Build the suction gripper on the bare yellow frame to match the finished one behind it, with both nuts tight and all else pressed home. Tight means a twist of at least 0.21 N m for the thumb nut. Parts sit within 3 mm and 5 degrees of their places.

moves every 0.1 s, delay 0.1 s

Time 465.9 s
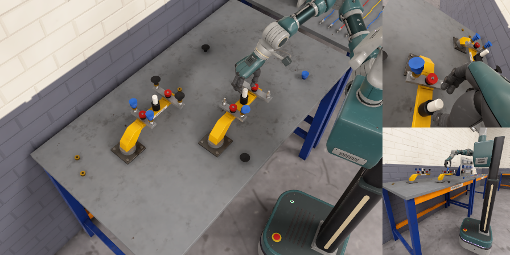C556 R547776486496600503412498453042t515518624i523575625m507575625r490540562l478539556e634717546

R505485451524493512500r500500502l501500502e466460476
R505496450524492513500r500500502e458465471
R504505456520493512500r500500502l501500502e456474469
R504509468513496509500r500500502
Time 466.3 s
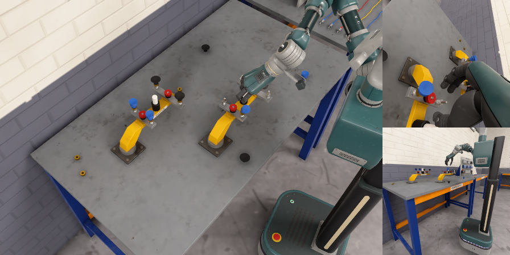C556 R548772469480593531417500444042t515518624i524575625m506575625r490540564l479539558e621705538

R503510478507498506500l500500501
R502506489
R501502496501499501500
hold
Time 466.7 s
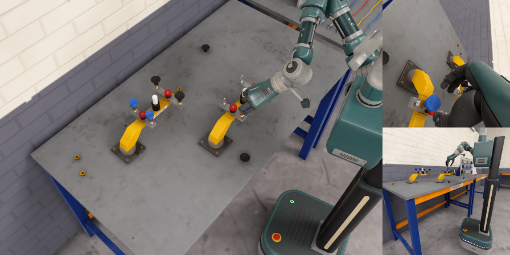C556 R548775462472588539418500442042t515518624i524575625m506575625r490540566l479539559e609701530

hold
R499507500
R497513501
R495515503
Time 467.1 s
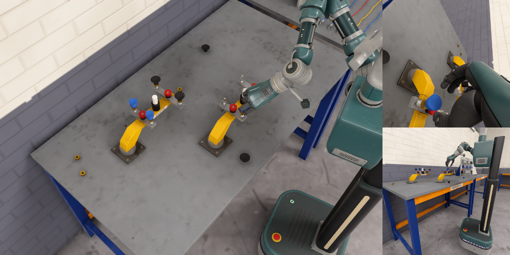C556 R548777463472588539419500442042t515518624i524575625m506575625r490540566l479539559e609702530

R495513504
R497512504
R498510503
R498507502
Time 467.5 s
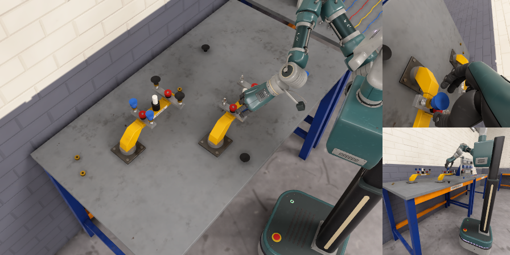C556 R546783465472588539419500442042t515518624i524575625m506575625r490540566l479539559e607707532

R499505501
hold
R500501499
hold
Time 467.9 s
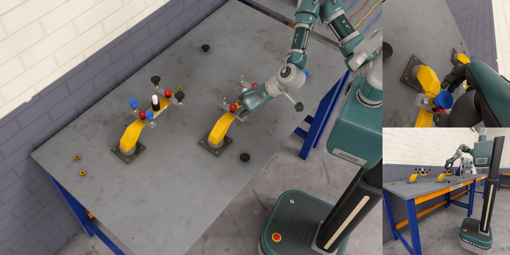C556 R546784466472588539419500442042t515518624i524575625m506575625r490540566l479539559e606709532

hold
Rt500502500i500497500m500498500
Rt500504500i500495500m500495500
Rt500504500i500495500
Rt500504500i500495500m500495500
Rt500503500i500495500m500495500
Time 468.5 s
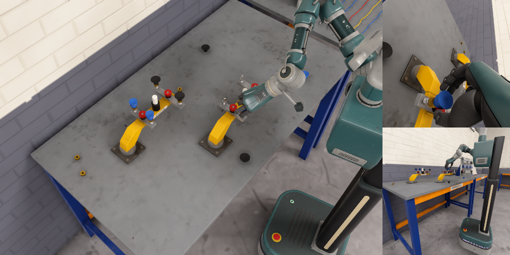C556 R546784466472588539419500442032t515522624i524569625m506570625r490540566l479539559e606709532

Rt500503500i500495500m500495500
Rt500503500i500495500m500495500
Rt500504500i500495500m500495500
Rt500499500i500499500m500495500
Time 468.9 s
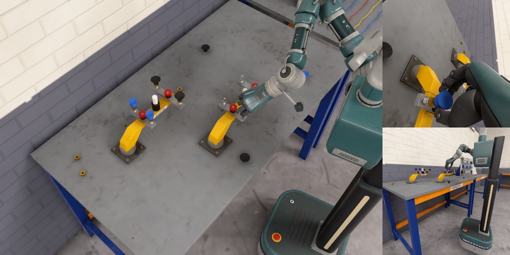C556 R546784466472588539419500442025t515525624i524564626m506564625r490540566l479539559e606709532

Rt500503499i499498499m500499499
Rt500508499i499497499m500499499r500500498l500501499
Rt501513497i499495498m500497498r500500497l501500497
Rm500496498r500500497l501501497
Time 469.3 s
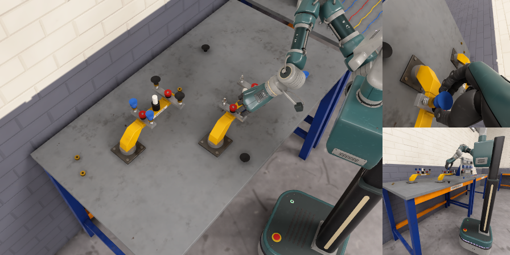C556 R546784466472588539419500442023t515526624i524564625m506564625r490540564l479539558e606709532

R501498498i499493498m500494498r500500497
R501496497499500499500r500500497l501500498e503494498
R500493498496501498500r500500497l500500498
R499491500493503496500t501511498r500500497l500500498
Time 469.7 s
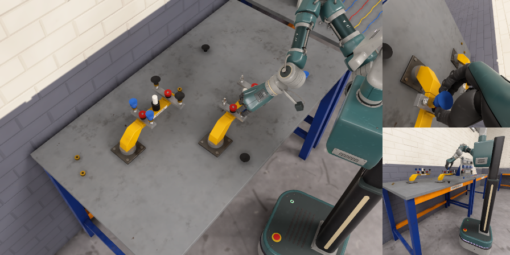C556 R546783465473588538419500442023t515526624i524563625m506564625r490540561l479540555e607708532

R497489503489504492500
R496488505485505490500r500501497l500501498
R495488506482506489500
R496489505482507489500
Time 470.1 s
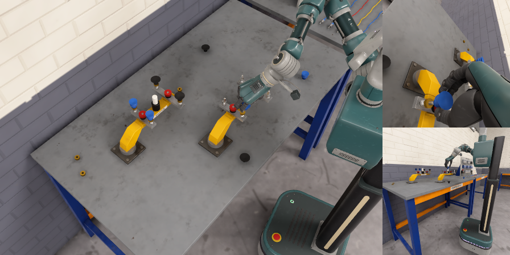C556 R545779467488597519414499448023t515526624i524563625m506563625r490541557l478541552e615708537

R496491504484506490500r500501499l500501498
R497493503487504492500
R498496501492502495500
Rr499501499
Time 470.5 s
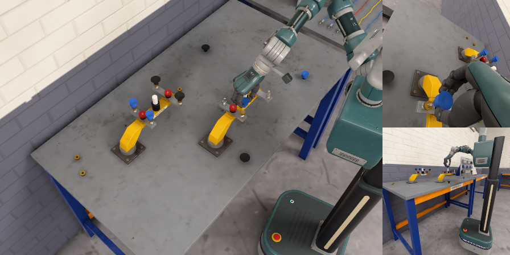C556 R544776469500600500411500454023t515526624i524563625m506563625r490542556l478542551e619711540

hold
hold
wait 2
R501501499
hold
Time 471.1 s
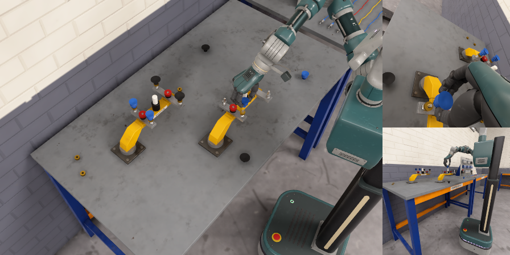C556 R544776468500600500411500454023t515526624i524563625m506563625r489542556l478542551e619711540

hold
hold
R500505498
R500509498501500499500
R500512498e494501497
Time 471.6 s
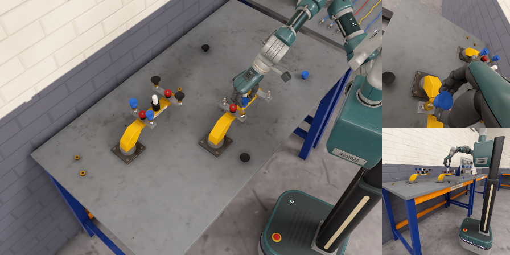C556 R544778468500600500411500454023t515526624i524563625m506563625r489542556l478542551e618712540

R499511499502500499500
R500509499
R500506498501501499500
R500503498
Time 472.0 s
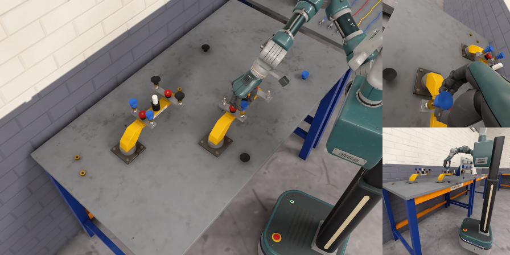C556 R544782468502600502411503454023t515526624i524563625m506563625r489542556l478542551e616712539

hold
R501500499
hold
hold
